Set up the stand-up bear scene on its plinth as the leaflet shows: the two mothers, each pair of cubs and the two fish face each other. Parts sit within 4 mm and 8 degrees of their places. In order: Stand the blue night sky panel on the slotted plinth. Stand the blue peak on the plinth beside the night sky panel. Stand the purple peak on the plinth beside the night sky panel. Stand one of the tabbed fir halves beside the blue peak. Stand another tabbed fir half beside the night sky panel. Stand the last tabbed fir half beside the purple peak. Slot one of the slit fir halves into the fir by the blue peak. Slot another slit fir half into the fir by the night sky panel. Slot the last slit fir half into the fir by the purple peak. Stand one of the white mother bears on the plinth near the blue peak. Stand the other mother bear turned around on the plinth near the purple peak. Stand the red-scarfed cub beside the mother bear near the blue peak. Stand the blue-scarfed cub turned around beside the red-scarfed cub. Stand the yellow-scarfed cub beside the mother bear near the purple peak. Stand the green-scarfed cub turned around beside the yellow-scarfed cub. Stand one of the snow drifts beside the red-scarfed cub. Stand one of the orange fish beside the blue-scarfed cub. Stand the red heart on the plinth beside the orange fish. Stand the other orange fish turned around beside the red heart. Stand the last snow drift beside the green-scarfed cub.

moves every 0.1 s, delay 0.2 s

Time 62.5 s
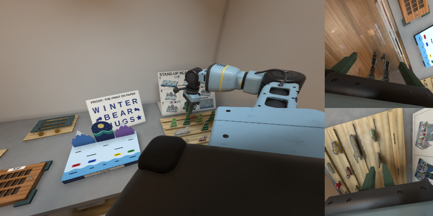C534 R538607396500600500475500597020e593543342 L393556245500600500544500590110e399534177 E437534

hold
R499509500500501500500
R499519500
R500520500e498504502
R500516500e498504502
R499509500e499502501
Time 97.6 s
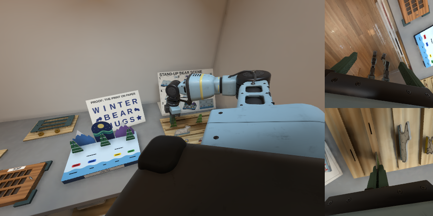C534 R514622390500600500525500403003e579547353 L393556245500600500544500590110e399534177 E437534

R487474489500494499500
R476474481500488499500
R465477473500483500500
R457480468500481500500
R453482467499479500500
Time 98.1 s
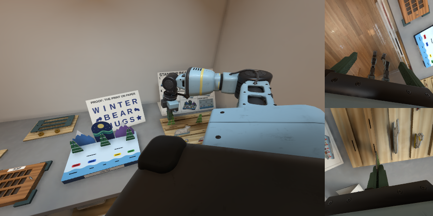C534 R508610385500600501534500406003e578546353 L393556245500600500544500590110e399534177 E437534

R450483467499478500500
R449484468500477500500
R448486471500477500500e449507514
R447487473500477500500
R445487474500477500500
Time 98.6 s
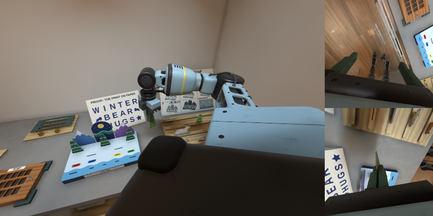C534 R482600367500600500568500427003e559552362 L393556245500600500544500590110e399534177 E437534

R445490476500477500500
R443490478501477501500
R443491480501477501500
R442492482500477500500e441495488
R441493484500477500500
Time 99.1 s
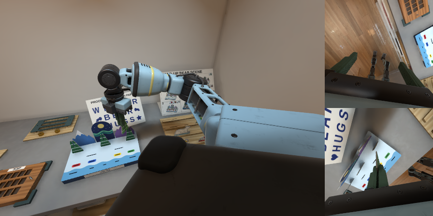C534 R455594354500600500591500459003e527554364 L393556245500600500544500590110e399534177 E437534

R441494486500477501500
R442497488500478501500
R446499491501480501500
R451502493501482501500
R460506496501486502500
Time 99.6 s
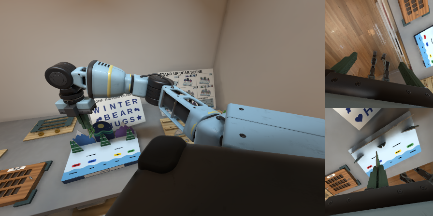C534 R423590345501600499600499503003e494552353 L393556245500600500544500590110e400534177 E437534

R469510498501489502500
R482512500500493501500
R492513501
R498509501
R500503501
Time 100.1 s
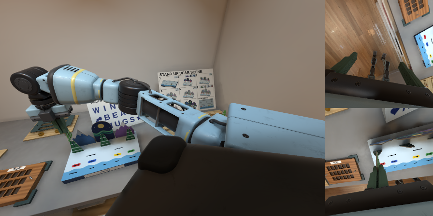C534 R401593341500600500595500531003e477550340 L393556245500600500544500590110e400534177 E437534

hold
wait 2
R500501501
R501502502
R501504502
R500505501
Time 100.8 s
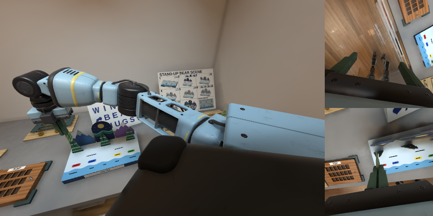C534 R400596341500600500595500531003e476552339 L393556245500600500544500590110e399534177 E437534

R500506500
R500506500
R500506500e500499500
R500506500
R500505500
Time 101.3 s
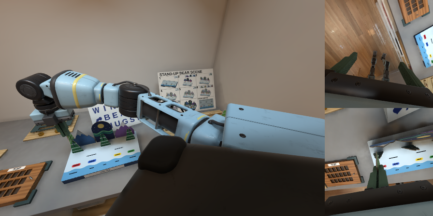C534 R400598342500600500595500531003e477553340 L393556245500600500544500590110e399534177 E437534

R500507500
R500505500
R500505500
R500505500
R500506500
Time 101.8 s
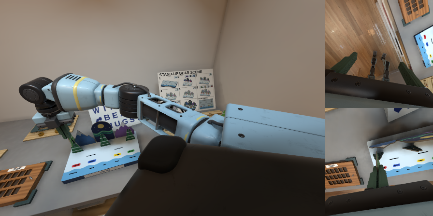C534 R400602342500600500595500531003e477554340 L393556245500600500544500590110e399534177 E437534

R500506500
R500506500
R500506500
R500506500
R500505500
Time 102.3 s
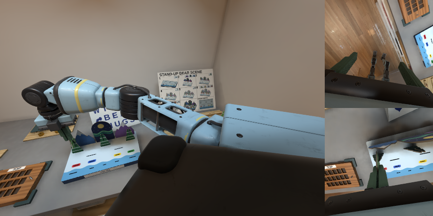C534 R400605342500600500595500531003e477556340 L393556245500600500544500590110e399534177 E437534

R500505500
R500505500
R500506500
R500506500
R500506500
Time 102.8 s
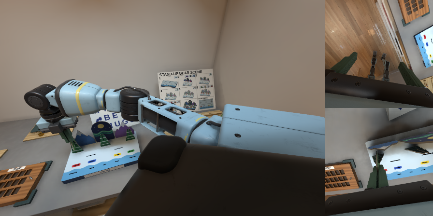C534 R400608342500600500595500531003e477557340 L393556245500600500544500590110e399534177 E437534

R500505500
R500506500
R500506500
R500506500
R500505500
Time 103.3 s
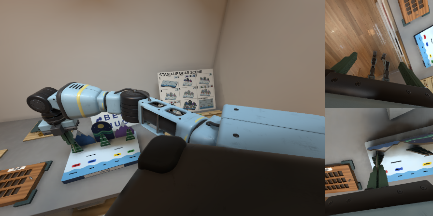C534 R400611342500600500595500531003e477559340 L393556245500600500544500590110e399534177 E437534

R500505500
R499505500
R500506500
R500506500
R500506500
